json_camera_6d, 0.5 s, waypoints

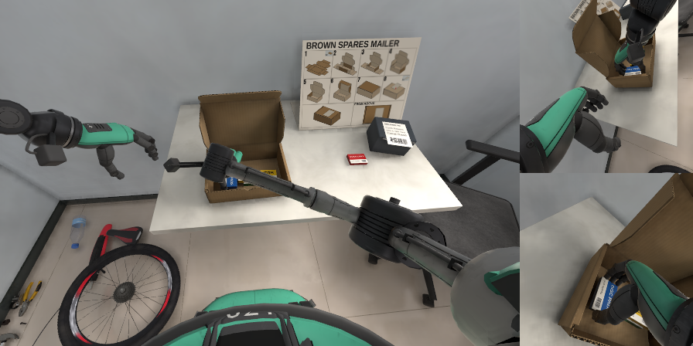R -106 10 610, -1 58 81, -5 -81 58, 65, tips 15 5 124, 21 85 126, 4 86 126, -13 86 122, -28 103 103. L -304 -21 490, -1 60 80, -68 58 -44, 70, tips 15 -4 124, 21 -90 125, 4 -89 125, -13 -90 122, -27 -90 109. Base. Head -5 48. Camera 534, 1 -59 -80
{"right": {"position": [-0.106, 0.010, 0.610], "rotation": [-0.999, 0.035, -0.035, -0.049, -0.812, 0.582], "gripper": 0.065, "thumb": [0.015, 0.005, 0.124], "index": [0.021, 0.085, 0.126], "middle": [0.004, 0.086, 0.126], "ring": [-0.013, 0.086, 0.122], "little": [-0.028, 0.103, 0.103]}, "left": {"position": [-0.304, -0.021, 0.490], "rotation": [0.731, 0.552, -0.402, -0.682, 0.583, -0.442], "gripper": 0.070, "thumb": [0.015, -0.004, 0.124], "index": [0.021, -0.090, 0.125], "middle": [0.004, -0.089, 0.125], "ring": [-0.013, -0.090, 0.122], "little": [-0.027, -0.090, 0.109]}, "base": [0.000, 0.000, 0.000], "head": [-0.087, 0.836]}

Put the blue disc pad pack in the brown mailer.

{"right": {"position": [-0.105, 0.021, 0.625], "rotation": [-0.999, 0.036, -0.036, -0.050, -0.810, 0.585], "gripper": 0.050, "thumb": [0.015, 0.024, 0.123], "index": [0.021, 0.074, 0.125], "middle": [0.004, 0.081, 0.125], "ring": [-0.012, 0.085, 0.122], "little": [-0.028, 0.103, 0.103]}, "left": {"position": [-0.304, -0.021, 0.490], "rotation": [0.731, 0.552, -0.401, -0.682, 0.583, -0.441], "gripper": 0.070, "thumb": [0.015, -0.005, 0.124], "index": [0.021, -0.089, 0.126], "middle": [0.004, -0.089, 0.125], "ring": [-0.013, -0.090, 0.122], "little": [-0.027, -0.091, 0.108]}, "base": [0.000, 0.000, 0.000], "head": [-0.087, 0.836]}
